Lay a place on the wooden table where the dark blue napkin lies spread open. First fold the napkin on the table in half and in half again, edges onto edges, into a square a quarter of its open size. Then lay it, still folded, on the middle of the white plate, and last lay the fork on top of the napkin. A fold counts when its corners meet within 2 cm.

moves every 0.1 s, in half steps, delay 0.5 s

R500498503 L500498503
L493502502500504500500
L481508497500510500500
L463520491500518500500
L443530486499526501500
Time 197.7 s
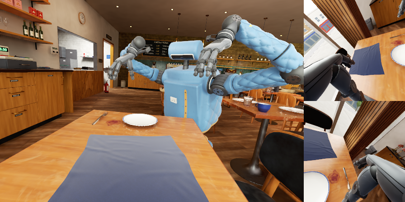C513 R463513442500600500425500434096t517487622i529606624m506607625r482607621e448487527 L554500389500600500575500567096t517513622i529394623m506393625r482393621e637492388

L432538483499532501500
L429540480499534501500
L431542482499534501500
L432546483500534503500
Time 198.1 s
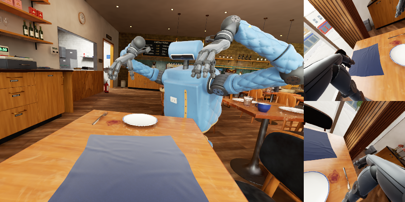C513 R463513442500600500425500434096t517487622i529606624m506607625r482607621e448488527 L551502388500600500578500563096t517513622i529394623m506393625r482393621e636493387

L432552483500534503500e457512486
L431560482499532501500e454510486
L432566483499530501500
L434570484500530503500
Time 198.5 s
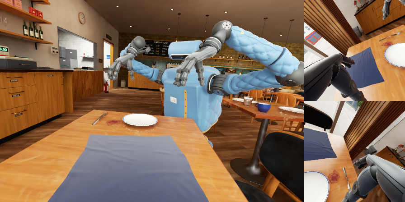C513 R463513442500600500425500434096t517487622i529606624m506607625r482607621e448488527 L536511384500600500591500542096t517513622i529394623m506393625r482393621e630494384

L435570483500532503500
L435570483499532501500
L438572482499530501500
L441572485499530501500
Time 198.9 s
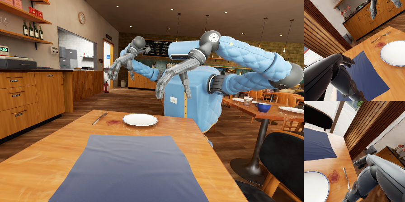C513 R463513442500600500425500434096t517487622i529606624m506607625r482607621e448488527 L521524379500600500598500518096t517513622i529394623m506393625r482393621e621497381

L451566489500526503500e439530499
L464556492500516503500
L480550496499508501500
L492550501
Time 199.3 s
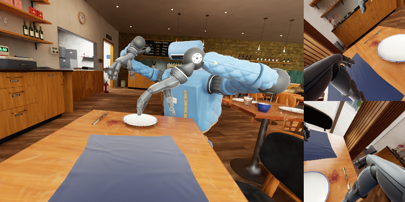C513 R463513442500600500425500434096t517487622i529606624m506607625r482607621e448488527 L506540375499600501600501494096t517513622i529394623m506393625r482393621e608503378

L499540501
L501528501
L501514501
hold
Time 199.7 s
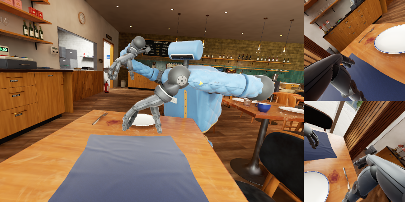C513 R463513442500600500425500434096t517487622i529606624m506607625r482607621e448487527 L496554372498600501598502478096t517513622i529394623m506393625r482393621e596509378

hold
hold
hold
hold
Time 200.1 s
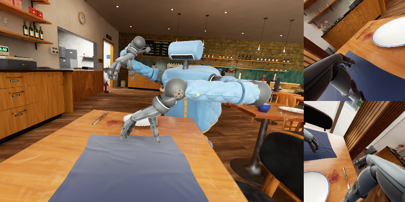C513 R463513442500600500425500434096t517487622i529606624m506607625r482607621e448487527 L496563372498600501597502477096t517513622i529394623m506393625r482393621e595514378

L502494504
L502492504
L502494504
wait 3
L501502501
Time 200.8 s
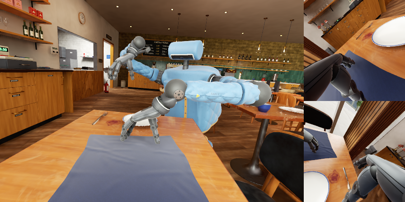C513 R463513442500600500425500434096t517487622i529606624m506607625r482607621e448487527 L496563372498600501597502477096t517513622i529394623m506393625r482393621e595514378

L501508501499500501500
L501512501
L501512501
L501512501
L500512503
L500508503
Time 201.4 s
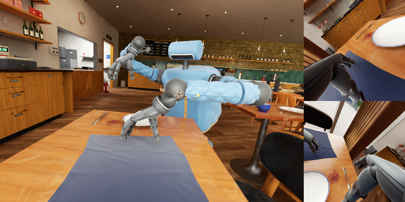C513 R463513442500600500425500434096t517487622i529606624m506607625r482607621e448487527 L496563372498600501597502477096t517513622i529394623m506393625r482393621e595514378

L501502501
L501502501
hold
hold
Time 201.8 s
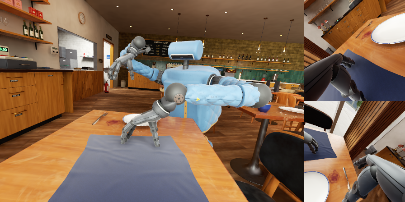C513 R463513442500600500425500434096t517487622i529606624m506607625r482607621e448487527 L496566372498600500597502477096t517513622i529394623m506393625r482393621e596516378

hold
L502502513500496500500
L502502525500492500500
L501502544500488500500
L501502557500484500500
L500502551501486499500t501498501
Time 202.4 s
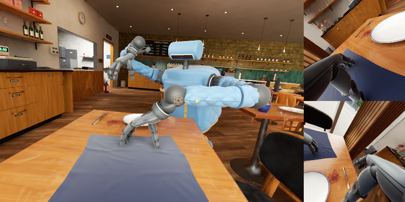C513 R463513442500600500425500434096t517487622i529606624m506607625r482607621e448487527 L496568372498600500597502478096t517513622i529394623m506393625r482393621e595516378

L500502540501490499500
L500502524500494500500
Lt502499501
hold
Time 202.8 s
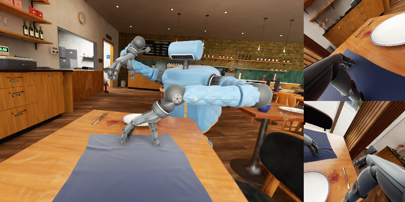C513 R463513442500600500425501434096t517487622i529606624m506607625r482607621e448488527 L495568377498600500599502483096t516514621i529394623m506393624r482393621e597515378

hold
R508504488500504500500t500502501i500498501m500498500r500498500 L503494503t501495502i500502501m500503501r500502500
R517514469500508500500t500507502i499493501m500492500r501492500 L503484503t500490502i499507501m500508500r501508500
R528526444500512500500t500511501i499489501m500488500r501488500 L501466501t500486501i499511501m500512500r501512500
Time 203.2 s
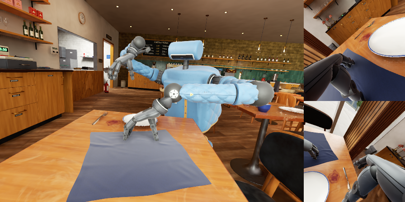C513 R463513442500600500425500434096t517487622i529606624m506607625r482607621e448488527 L495568385498600499600502491096t516513622i529394623m506392624r482393621e597514378

R535536427499516501500t500511501i499488500m500488500r501489500 L500454500501500499500t499487500i499512500m500511499r501512500
R539544420499518501500t500512500i499489500m500488500r501488500 L502454489t500489500i499511500m500512500r501512500
R538548421499518501500t500511500i499488500m500488500r501488500e549516418 L504460474501498499500t500489500i499512500m500512500r501512500
R533550430499516501500t500512500i499488500m500488500r501488500e549518426 L508466443500490500500t500493500i499512500m500512500r501512500
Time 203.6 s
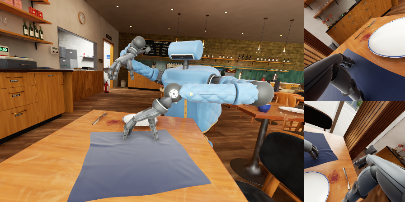C513 R463514441500600500424501434096t517488622i529606624m506607625r482606621e449487526 L495567385498600500600502491096t517512622i529394624m506393625r482393621e597514378

R529550437497514500500t500512500i499490500m500489500r501490500e546524436 L510476416500482500500t500494500i499510500m500511500r501510500
R525550445497512500500t500507500i500497500m500499500r500495500 L511484403500478500500t500496500i500505500m500505500r500505500
R523548450499510501500t500499500i500499500m500499500 L514490400499480499500i500503500m500504500r500503500
R523546453500510500500t500502500i500499500m500498500r500498500 L514490400499482499500t500497500e480498501
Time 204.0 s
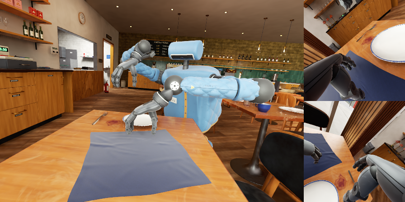C513 R470522426500600500418501443074t517501624i528591625m506592625r483592621e456489509 L495560383499600500600501491071t517496624i528409625m506407624r483408621e597511378

R523544453497510500500t500507499i500494499m500496499 L512490401500480500500t500497500i500503500e476496503
R523546456497512500500t500501500i500498500m500498500r500499500 L511490400499480499500t500486498i499508499m500504499
R520548459499512501500t500505500i500497500m500498500 L512494401499482499500t500498500i500501500m500501500
R519550463499508501500t500498500i500502500m500500501 L511504419499484499500t500502500i500497500
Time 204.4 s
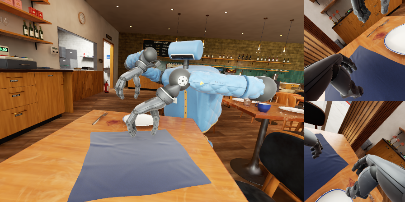C513 R476533411500600500412500453049t517514624i526579625m506580625r485579621e467494495 L497555367499600501600501503050t517488624i526421625m506421624r485421621e598510378

R515552471499506501500 L509518441499488499500m500498501
R509550484i500502500 L505530467497492500500
R502548494 L503540487
R501538501499500499500 L500534500
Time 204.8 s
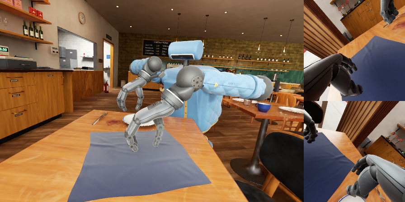C513 R481544400500600500408500460042t517518623i526576624m506578624r485578621e477500485 L500553344500600501599500517042t517482624i526425625m506423624r485422621e594509378

R503524503 L499522504
R500510503 L500508506
hold
hold
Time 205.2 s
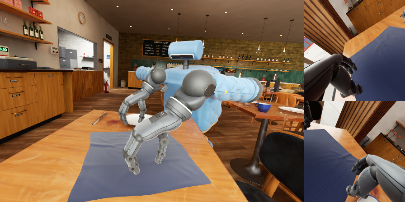C513 R484556393500600500406500465045t517516623i526577624m506578625r485578621e486507479 L502558329500600501597500526045t517484624i526423625m506423625r485422621e588512379

hold
hold
R500496506
R501494508 L500498506
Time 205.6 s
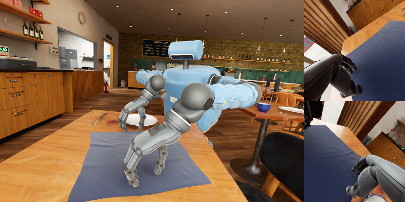C513 R484563392500600500406500465045t517516623i526578624m506578625r485578621e487511478 L502564329500600500596500527045t517484624i526422625m506422625r485422621e588515379

hold
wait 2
R502500504
R500506506 L503502505
R499512504 L503508505
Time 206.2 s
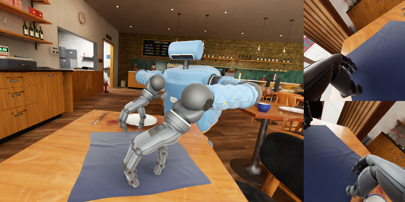C513 R484562393500600500406500465045t517516623i526578624m506578625r485578621e486511479 L502564329500600500596500527045t517484624i526422625m506422625r485422621e588515379

R499516504 L502510504
R499518504 L502510504
R499518504 L502510504
R500514503 L502508504
R502512504 L502510504
hold
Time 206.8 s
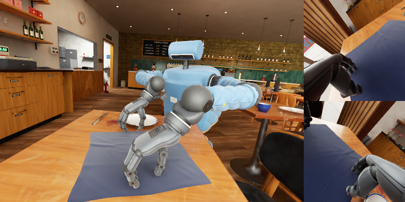C513 R484565393500600500406500465045t517516623i526578624m506578625r485578621e486513479 L502566329500600500596500527045t517484624i526422625m506422625r485422621e588516379

R500510503
hold
hold
Rt500505500i500496500m500496500r500495500 Lt500495500i500504500m500504500r500505500
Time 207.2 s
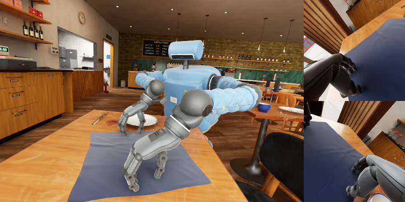C513 R484567393500600499406499465046t517516623i526578624m506578625r485578621e486514479 L502567329499600500596501527045t517484623i526422625m506422625r485422621e588517379

R502508504m500495500 Lt500494500i500505500m500505500
R502506504i500495500r500495500 L502508504r500505500
R500504503501500501500t500505500i500496500m500495500r500495500 Li500505500m500505500r500505500
Ri500496500m500495500r500494500 Li500504500m500505500r500505500
Ri500496500m500495500r500495500 Lt500495500i500504500r500505500
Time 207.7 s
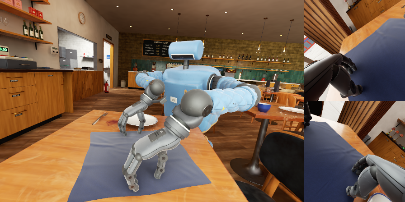C513 R484567393500600499406500465046t517515623i526578624m506578624r485578621e486514479 L502567329499600500596500527045t517484623i526423625m506423624r485422621e588517379

Rt500505500i500496500m500495500r501494500 Lt500499500i500504500m500505500r500505500
Ri500496500m500495500r500494500 Li500504500m500505500r500505500
R499506504t500505500i500496500m500495500r501494500 Li500504500m500505500r500505500
Rt501506500i500496500m500495500r501494500 Li500504500m500505500r500505500
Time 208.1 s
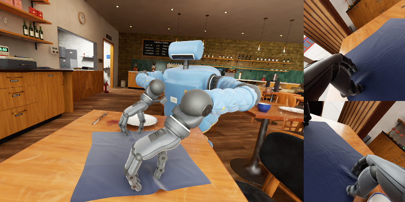C513 R484567393500600500406500465039t517517623i526573624m506572624r485572621e486514479 L502567329500600500596500527039t517483624i526427625m506428624r485428621e588517379

Ri500495500m500495500r501494500 Li500504500m500505500r500505500
R499504504t500507500i500495500m500495500r501494500 L503508503i500504500m500505500r500505500
Rt500507500i500495500m500495500r501494500 Li500505500m500505500r500506500
R497506503t500507500i500495500m500495500r501494500 Li500505500m500505500r501506500
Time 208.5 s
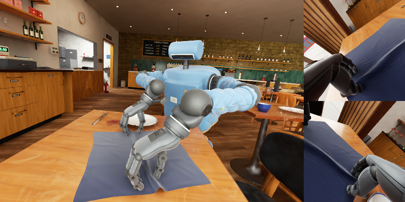C513 R484567393500600500406500465031t516519624i525568625m506565624r486564621e486514479 L502567329500600501596500527033t517483624i525432625m506435624r486435621e588517379

Rt500508500i500495500m500495500r501494499 Lt500499500i500505500m500505500r501506500
Rt501508500i500495500m500495500r501494499 L503510503i500505500m500505500r501506500
Rt501509499i499495500m500495500 Li500505500m500505500r501506500
Rt501510499i499495500m500495500 Li500505500m500505500r500505499
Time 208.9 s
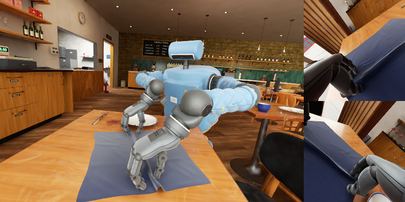C513 R484567393500600500406500465022t516522624i525563625m506559625r487556621e486514479 L502567329500600500596500527028t516483624i525436625m506441625r486441621e588517379

Rt500509499i499494500m500495500 Li500505500m500505500
Rt500508500i499494500 Li500505500m500504500
R500506503t500507500i500494499 Li500505500
Rt501507500 Lt500495500i500504499m500500501
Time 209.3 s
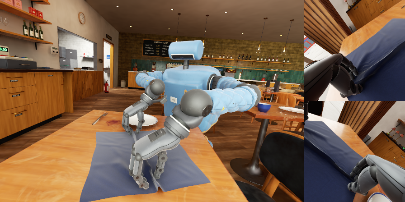C513 R484567393500600500406500465013t516526624i524557625m506554625r487550621e486514479 L502567329500600500596500527023t517483624i525442625m506446625r487448621e588517379

Rt501511497i500495498m500496498 Lt501483498i500505498m500503499
Rt503521492i499489495m500493496 Lt502472494i499510495m500505497
Rt504531487i499483493m500490495 Lt503465490i499513494m500507496
Rt504531486 L499508504i499511495
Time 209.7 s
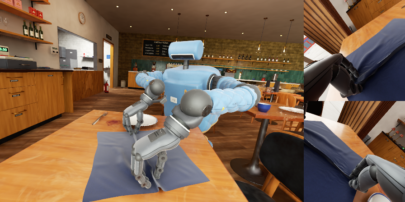C513 R484567393500600500406500465000t516534624i524551625m506548625r487548621e486514479 L502567329499600500596500527017t517483624i524447625m506452625r487452621e588517379

hold
Ri499484493m500491495 Lt503476491i499512494
Li499513494
Lt503475491
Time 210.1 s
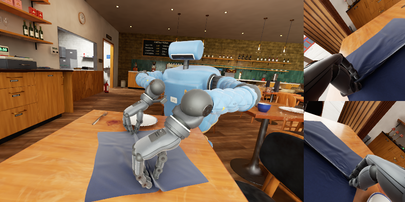C513 R484567393500600500406500465000t516536624i524549624m506549625r487548621e486514478 L502567329500600501596500527001t517473623i523455623m506455623r487452621e588517379

hold
hold
hold
L502500504496500510500t503475491
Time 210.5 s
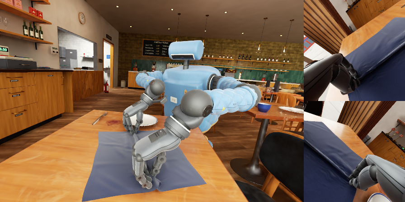C513 R484567393500600500406500465000t516537624i524548624m506548625r487548621e486514478 L502568329500600500596500527000t517469622i523455623m506456623r487452621e588517379

L504502504494500519500
L506502502493500523500
L504502504493500520500
L504502504495500512500
Lt503475490
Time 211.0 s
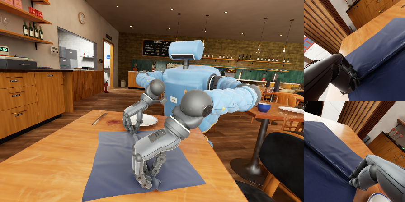C513 R484567393499600500406499465000t516537624i524548624m506548625r487548621e486514478 L502567329500600500596500527000t516468622i523455623m506456623r487452621e588517379

L500504503
hold
Lt503476491
L502504504t503481494i500506497m500499499r500497501
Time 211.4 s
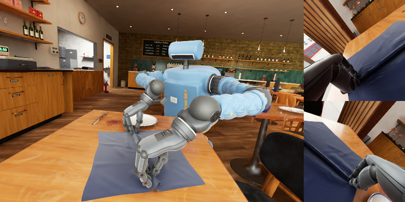C513 R484567393499600500406499465000t516537624i524548624m506548625r487548621e486514479 L502567330486599496595515526000t516468623i523455623m506456623r487452621e597520378

L504506504t501492499i501492502m500490501r499493500
Lt501500501i501486501m500488501r499487501
Lt500503501i501486500m500485501r499491500
Li501489500r499492500
Lt500506502i500495501m500494501
Lt500506502r500498500
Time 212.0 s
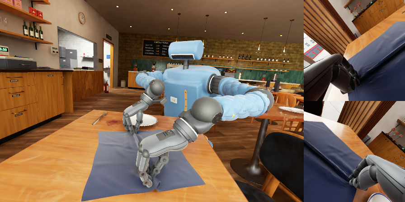C513 R484567393499600500406499465000t516537624i524548624m506548625r487548621e486514479 L503567330484599495595517526000t516467622i523454623m506456623r487452621e599520378

Lt500510502i500498500m500497501r500497500
L497506503500502500500t500511501r500497500
L496506502t500512501m500498500
L497508503504500490500t501511501
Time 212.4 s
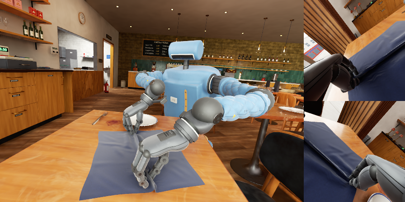C513 R484567393499600500406499465000t516537624i524548624m506548625r487548621e486514479 L503567330484599495595517526008t517465622i525439624m506440624r486440621e599520378

L497510503506500481500
L497512503507500477500t500510502
L499512504506500476500
L502510504505500483500
